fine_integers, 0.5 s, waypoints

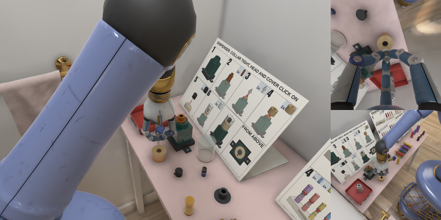R 378 300 104, -3 4 -100, -68 73 5, 12, tips 0 -11 146, 14 8 147, -13 8 147. Base. Camera 223 -201 641, 26 72 -64, 94 -34 -1
37808,29982,10409,11475,-29079,-693,1208,0,-1146,14578,1397,751,14703,-1274,755,14682,0,0,0

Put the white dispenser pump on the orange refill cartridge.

39173,30621,18012,10525,-29414,-779,0,0,-751,14392,575,328,14265,-498,352,14260,5,10,0
